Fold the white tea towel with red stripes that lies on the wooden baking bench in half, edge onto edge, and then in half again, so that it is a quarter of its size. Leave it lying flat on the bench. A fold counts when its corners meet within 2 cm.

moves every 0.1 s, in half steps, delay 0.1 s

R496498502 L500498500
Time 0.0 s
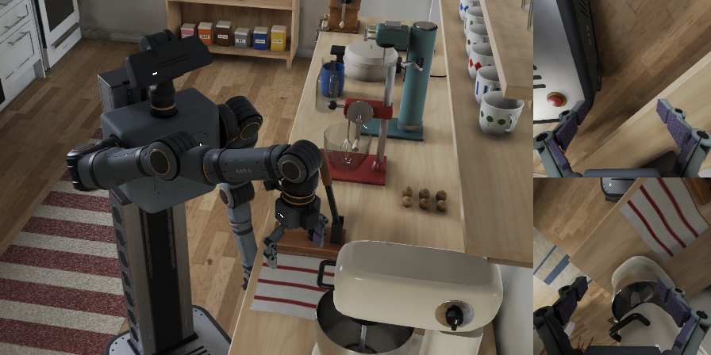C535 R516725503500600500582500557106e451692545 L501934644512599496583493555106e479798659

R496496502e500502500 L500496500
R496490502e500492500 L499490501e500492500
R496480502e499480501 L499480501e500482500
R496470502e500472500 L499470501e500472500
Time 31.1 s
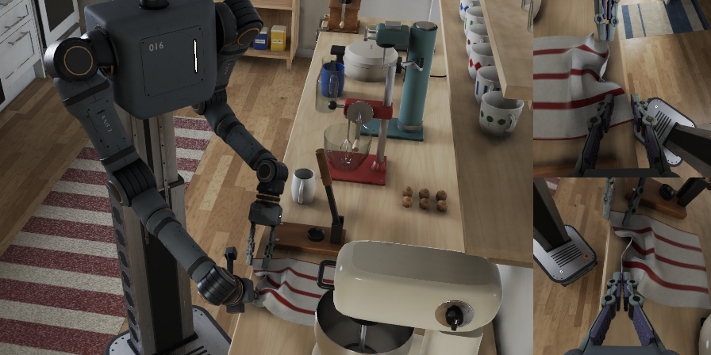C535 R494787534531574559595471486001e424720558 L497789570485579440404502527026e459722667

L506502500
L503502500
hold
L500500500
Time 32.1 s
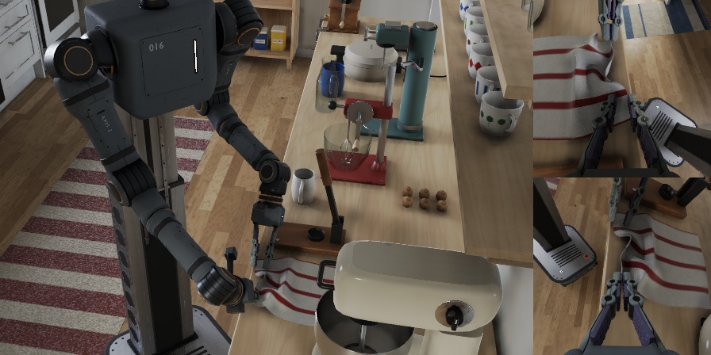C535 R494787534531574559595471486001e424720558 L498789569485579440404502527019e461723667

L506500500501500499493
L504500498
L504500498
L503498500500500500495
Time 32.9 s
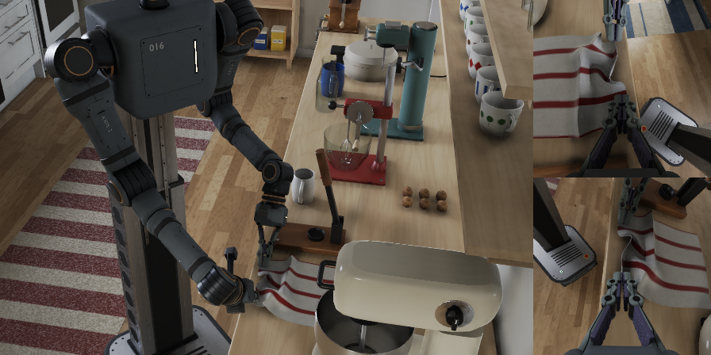C535 R494787534531574560595471486001e424720558 L500788569485579441404502527000e463723667

hold
R497488500 L496492504500500500540
R496476499 L495486506501500501540
R494462497499500499500 L492478509503500500540
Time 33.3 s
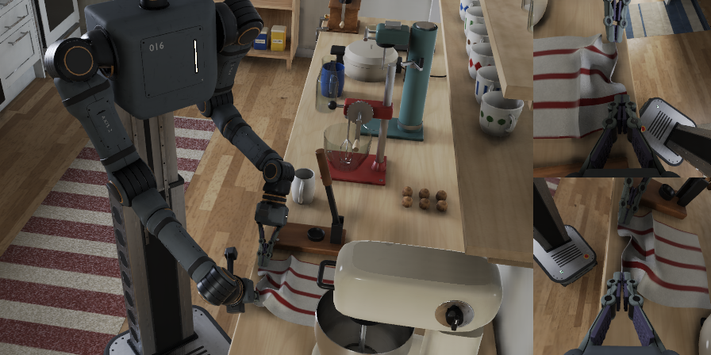C535 R494787534531574559595471486001e424720559 L500788569484579441404501527000e463724667

R494454497 L492474509504500501540
R494448495 L492472509503500500536
R494446492499500499500 L496474507504500501500
R494450492 L497478506
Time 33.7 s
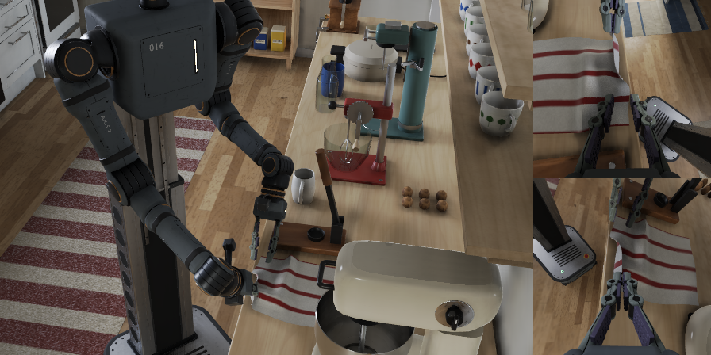C535 R493779533532575559595470486001e423721561 L499783570484580442404500527035e461723668

R494456492 L499482504
R495464493
R495470493499500499500 L499494501
hold
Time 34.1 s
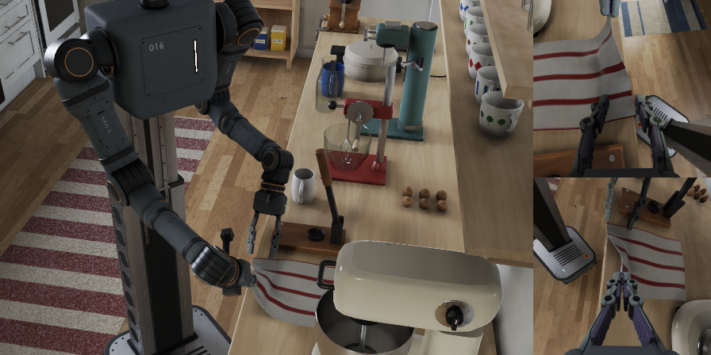C535 R492771531532575558594470486001e423722561 L499780571484581443404499527044e461722668

R497492500
L499498501501500499500
hold
hold
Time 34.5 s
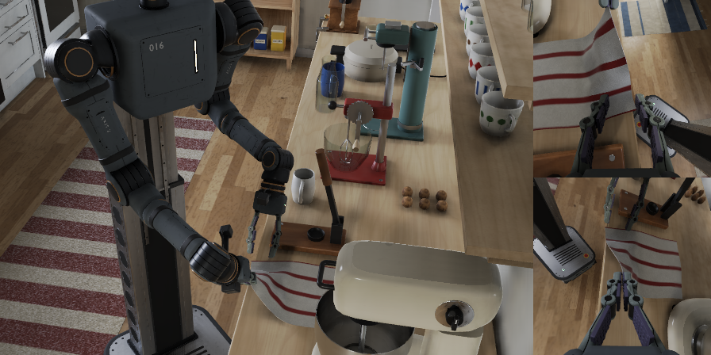C535 R492769531533575557594469486001e422722561 L499780571484581444404499527044e461722668

hold
L493504499503498503503
L487508499506496508500
L481514497510492512500
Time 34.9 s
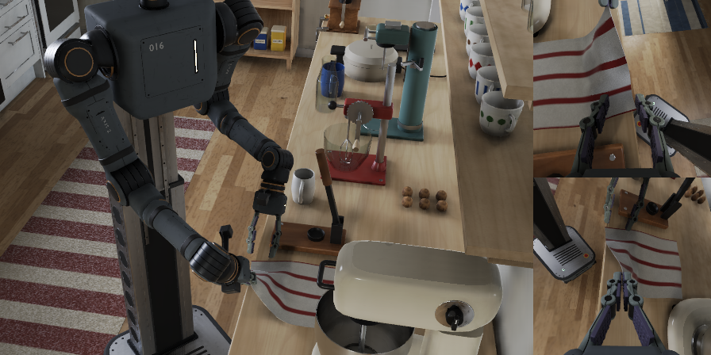C535 R492769531533575557594469486001e422722561 L499780571484581444404499527044e460722667

L480518498515490514500
L481522497513490512500
L483522498512494511500
L489520500507496507500
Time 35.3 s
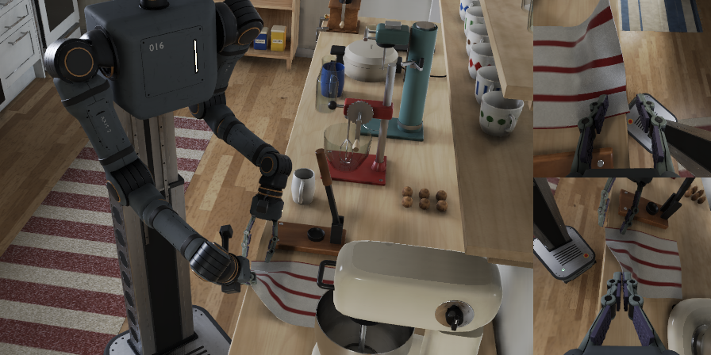C535 R492769531533575557594469486001e422722561 L496784570480584449403490521047e458723663

L493516502
L497514503
R500498503 L499512501
R507500498 L499506501500500500500
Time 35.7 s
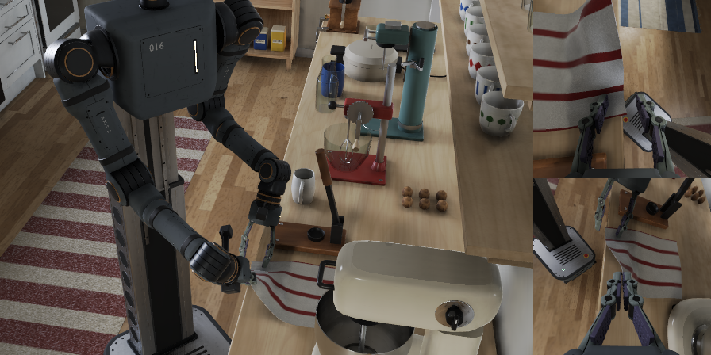C535 R492769531533575557594469486001e422722561 L494787570478585452403486519047e458724661

R518502495497502500500
R528506490494502500500
R535508489493502502500
R538510488492502500500
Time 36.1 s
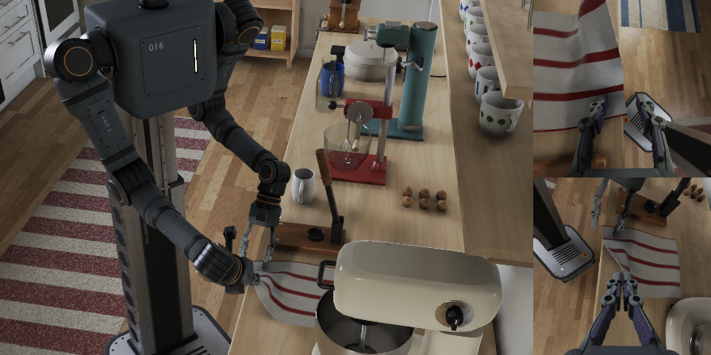C535 R495769530533576556594469486001e424721560 L494788570479585452403486519047e458724661

R538510488
R531510493494502500500
R522508493494502500500 L497502503
R513504498
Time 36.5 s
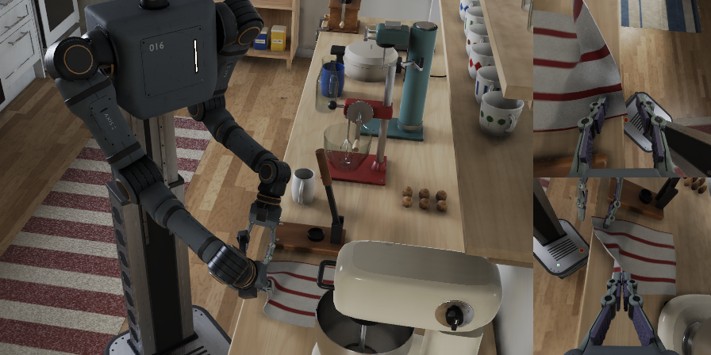C535 R502772528533578554594470487001e429717557 L495788570479585452403486519047e458724661

hold
hold
hold
R506500500500500497500 L497504503499500499500
